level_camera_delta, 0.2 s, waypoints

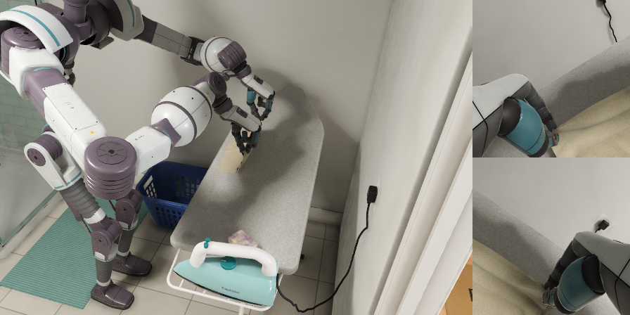R 44 776 1123, 1 100 0, 97 -1 -24, 0, tips 21 45 154, 25 63 155, 9 55 79. L 101 775 1343, 1 100 0, -98 1 22, 0, tips 22 -49 151, 25 -68 153, 9 -56 79. Camera 1755, 1 59 81, 100 -1 0

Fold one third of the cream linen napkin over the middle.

R481489504500500501500t503525491i504479491m500499500 L482488505500500501500t501485495i502513495m500500500
